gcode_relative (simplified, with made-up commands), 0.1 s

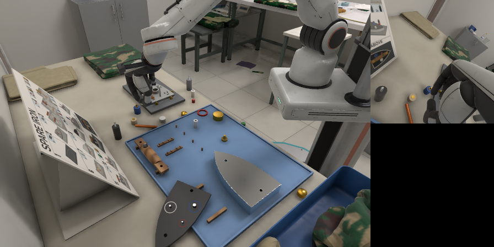R 698 190 83, 1 0 -100, 64 -77 0, 2, tips 24 49 154, 26 84 156, 9 62 105, -14 57 94, -31 56 85. Base. Camera 475 902 551, 7 -79 -61, -100 -8 -2

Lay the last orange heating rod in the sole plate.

G91 G1 X0.5 Y5.7 Z-3.6 A0.0 B-0.5 C-3.6 S2.3
